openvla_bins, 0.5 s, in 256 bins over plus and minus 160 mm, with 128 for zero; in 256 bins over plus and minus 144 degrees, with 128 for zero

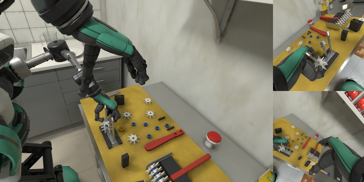R -53 -22 326, -6 80 59, 87 -25 42, 96, tips 15 -12 123, 21 106 124, 4 106 125, -13 107 122, -28 104 102. L -128 137 656, -13 93 35, -98 -8 -15, 15, tips 17 -25 107, 17 -66 108, 7 -45 64, -10 -43 57, -21 -41 52. Base. Camera 613, 6 -80 -59

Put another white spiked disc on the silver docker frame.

128 128 128 128 128 128 255 128 128 128 128 128 128 128 128 128 128 128 128 128 128 128 128 133 132 128 128 128 0 128 129 128 128 128 128 128 128 128 128 128 128 128 128 128 128 128 128
